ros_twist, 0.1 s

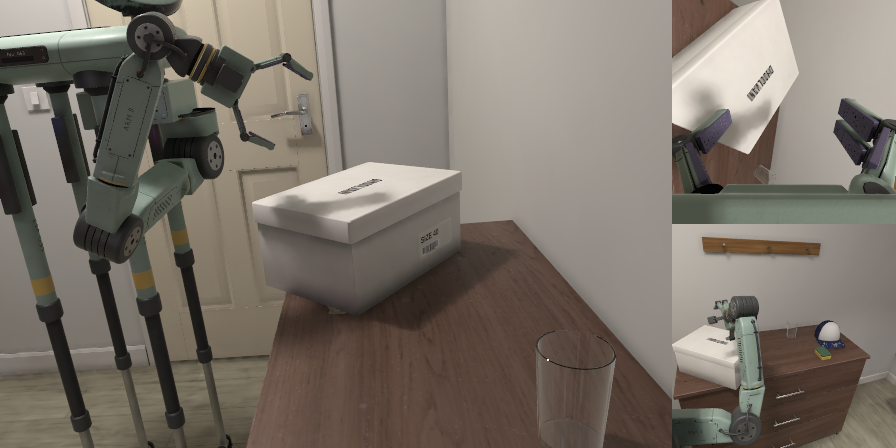R 509 -337 1145, 79 21 -57, 55 15 82, 120. Camera 618 -1272 1255, -5 95 -32, 100 3 -9

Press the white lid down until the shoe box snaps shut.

finished: true
